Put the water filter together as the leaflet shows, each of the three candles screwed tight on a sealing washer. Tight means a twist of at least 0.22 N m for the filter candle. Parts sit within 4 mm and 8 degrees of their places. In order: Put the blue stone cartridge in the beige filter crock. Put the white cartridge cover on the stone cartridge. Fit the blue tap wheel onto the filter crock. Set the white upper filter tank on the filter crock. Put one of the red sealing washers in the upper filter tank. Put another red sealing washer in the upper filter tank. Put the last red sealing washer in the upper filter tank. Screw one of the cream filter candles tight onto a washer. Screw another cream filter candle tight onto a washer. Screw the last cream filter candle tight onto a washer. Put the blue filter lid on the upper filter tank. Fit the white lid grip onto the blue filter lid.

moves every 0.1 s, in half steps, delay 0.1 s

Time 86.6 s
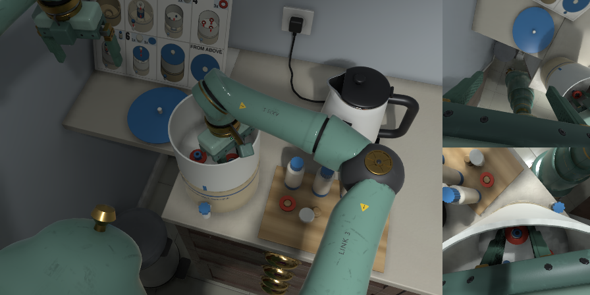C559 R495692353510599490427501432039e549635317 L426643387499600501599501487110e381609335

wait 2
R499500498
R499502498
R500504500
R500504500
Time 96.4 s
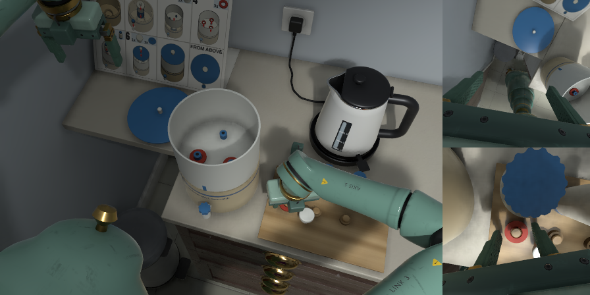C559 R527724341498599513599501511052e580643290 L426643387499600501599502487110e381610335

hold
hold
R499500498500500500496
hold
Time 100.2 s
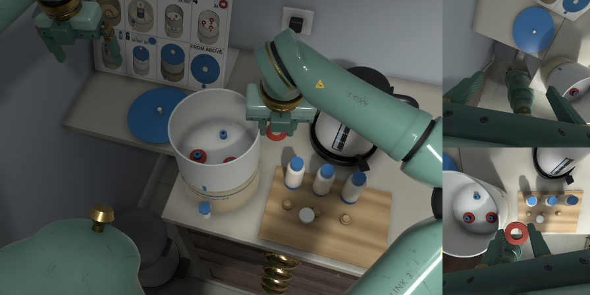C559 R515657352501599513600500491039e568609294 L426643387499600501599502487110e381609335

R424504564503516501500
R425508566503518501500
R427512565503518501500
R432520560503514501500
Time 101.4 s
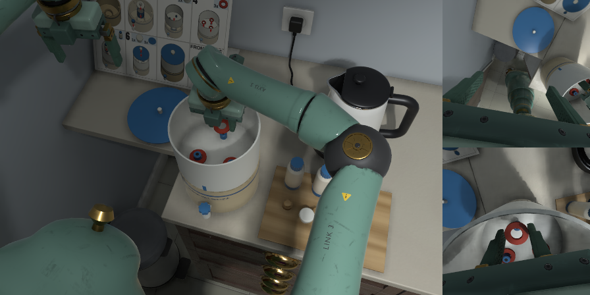C559 R490688374503599513596501472039e541624319 L426643388499600501599501487110e381609335

R501522497
hold
hold
hold
hold
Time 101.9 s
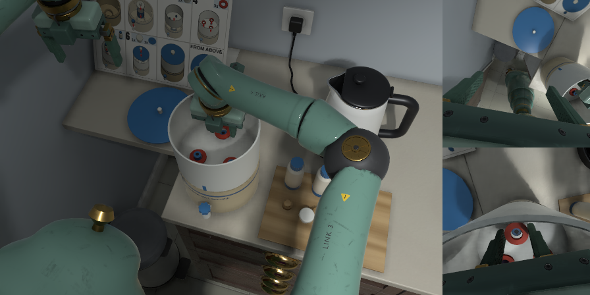C559 R490692374503599513596501472039e542627319 L426643388499600501599501487110e381609335

R500500500
R502502499
R501504497
R501504497500502500500
R499502498
R499502498
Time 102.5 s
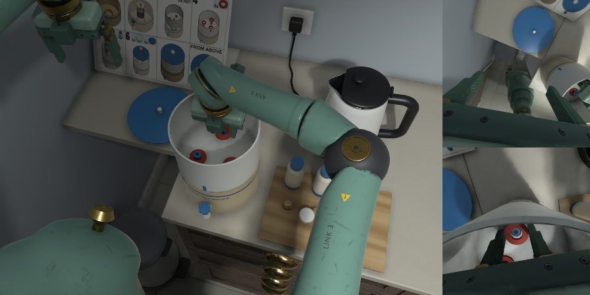C559 R490693374503599513596501471039e542628319 L426643387499600501599501487110e381609335

R499502498
R499502498
R500502500
R500504500
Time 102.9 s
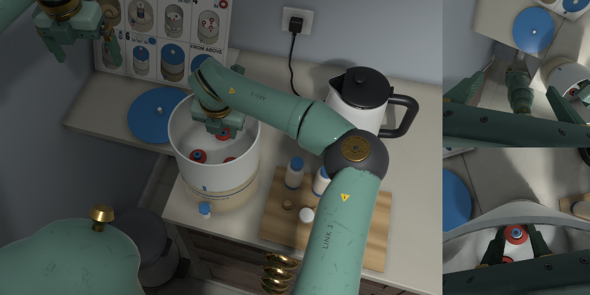C559 R490694374503599513596501471039e542628319 L426643387499600501599501487110e381609335

hold
R501502497
R501502497
R499504498
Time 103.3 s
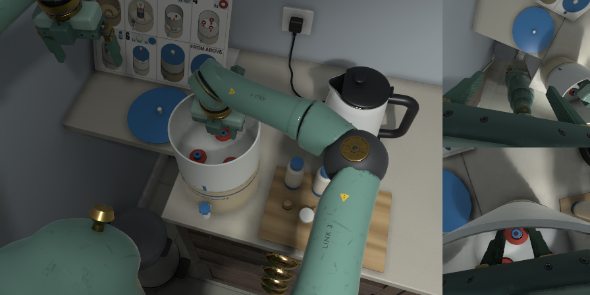C559 R490694374503599513596501471039e542628320 L426643388499600501599501487110e381609335

R499504498
R499504498
hold
R499504498
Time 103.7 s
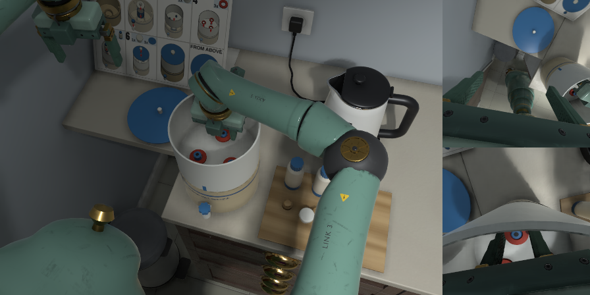C559 R490695374503599513596501471039e542629320 L426643388499600501599501487110e381609335

R501504497
R501504497
R499504498
hold
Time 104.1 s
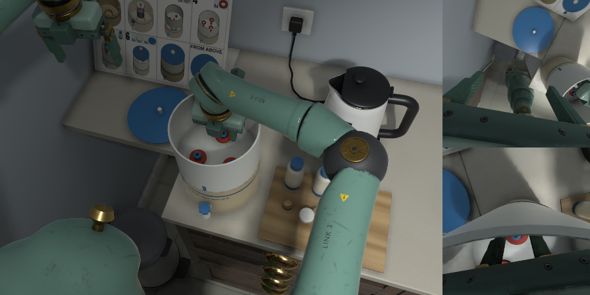C559 R490696374503599513596501471039e542629320 L426643388499600501599501487110e381609335

hold
hold
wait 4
R499498498500500500514
R499498498500500500511
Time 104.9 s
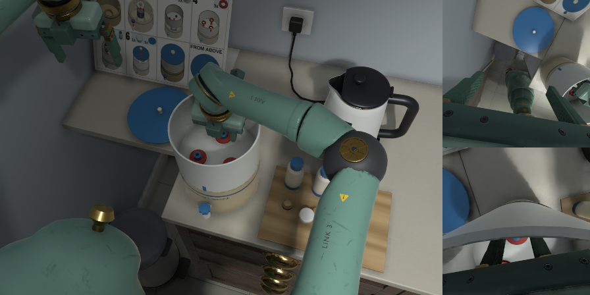C559 R490697374503599513596501471043e542630320 L426643387499600501599501487110e381609335

hold
hold
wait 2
R502478499
R502454499
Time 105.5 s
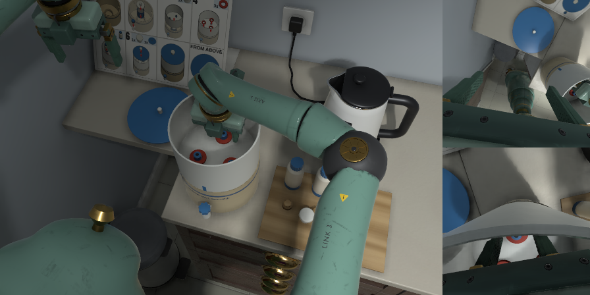C559 R490696374503599513596501471050e542629320 L426643387499600501599501487110e381609335

R502426499
R501408497
R500398500
R502398499
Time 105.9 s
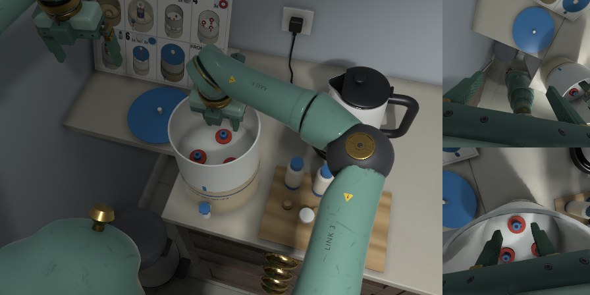C559 R490682374503599514596501471050e542621318 L426643388499600501599501487110e381609335

R509402496
R522410489500500500503
R550442475496500502500
R578474464492500502494
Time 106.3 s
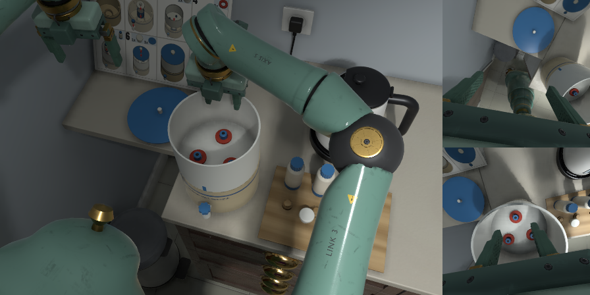C559 R492661373503599513596501471053e541610314 L426643388499600501599501487110e381609335

R594494460490500503500
R596502460490500503494
R594506460490500503500
R591508462492500502500
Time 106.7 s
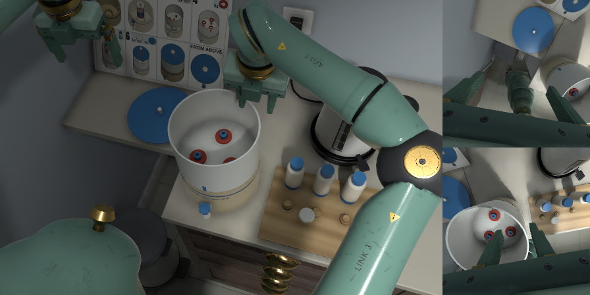C559 R511658365501600508596501471046e555608305 L426643388499600501599501487110e381609335

R588516461491500500500
R583532464491500500500
R556560477494500501500
R524586490
